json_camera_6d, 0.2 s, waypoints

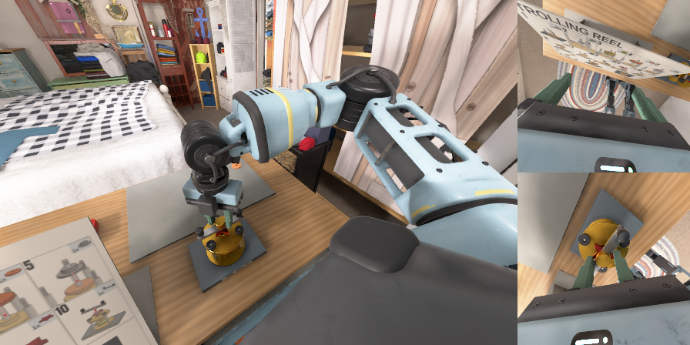R -93 117 420, -1 78 63, 98 13 -14, 34. L -420 128 95, 0 78 63, 79 -39 48, 110. Base. Head -38 39. Camera 498, 0 -78 -63
{"right": {"position": [-0.093, 0.117, 0.420], "rotation": [0.191, -0.614, 0.765, 0.981, 0.128, -0.143], "gripper": 0.034}, "left": {"position": [-0.420, 0.128, 0.095], "rotation": [-0.617, -0.496, 0.611, 0.787, -0.390, 0.478], "gripper": 0.110}, "base": [0.000, 0.000, 0.000], "head": [-0.663, 0.681]}

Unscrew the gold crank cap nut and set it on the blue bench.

{"right": {"position": [-0.093, 0.118, 0.420], "rotation": [0.259, -0.604, 0.753, 0.966, 0.171, -0.196], "gripper": 0.020}, "left": {"position": [-0.421, 0.128, 0.095], "rotation": [-0.617, -0.496, 0.611, 0.787, -0.388, 0.479], "gripper": 0.110}, "base": [-0.001, 0.000, 0.000], "head": [-0.653, 0.681]}
